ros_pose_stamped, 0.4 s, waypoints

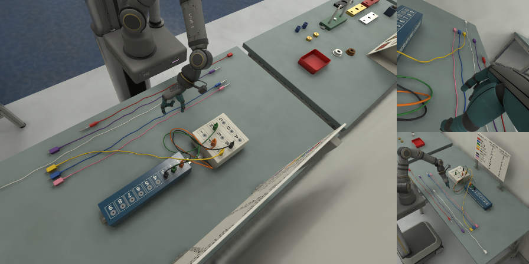R 433 -78 93, 27 -12 -96, -46 -89 -2, 37, tips 12 5 105, 13 72 105, 6 37 63. Base. Camera 804 -329 747, -33 36 -87, 62 78 10
pose: {position: {x: 0.4333, y: -0.0780, z: 0.0931}, orientation: {x: 0.961, y: -0.233, z: 0.144, w: 0.025}}
gripper: {position: 0.0373}
thumb: {thumb_x: 0.0125, thumb_y: 0.0047, thumb_z: 0.1048}
index: {index_x: 0.0127, index_y: 0.0722, index_z: 0.1055}
middle: {middle_x: 0.0056, middle_y: 0.0369, middle_z: 0.0628}
base: {forward: 0.0000, left: 0.0000, turn_left: 0.000}

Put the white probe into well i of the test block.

pose: {position: {x: 0.4098, y: -0.0638, z: 0.1009}, orientation: {x: 0.933, y: -0.359, z: 0.038, w: -0.008}}
gripper: {position: 0.0247}
thumb: {thumb_x: 0.0129, thumb_y: 0.0120, thumb_z: 0.1048}
index: {index_x: 0.0127, index_y: 0.0655, index_z: 0.1054}
middle: {middle_x: 0.0056, middle_y: 0.0369, middle_z: 0.0618}
base: {forward: 0.0000, left: -0.0002, turn_left: 0.000}
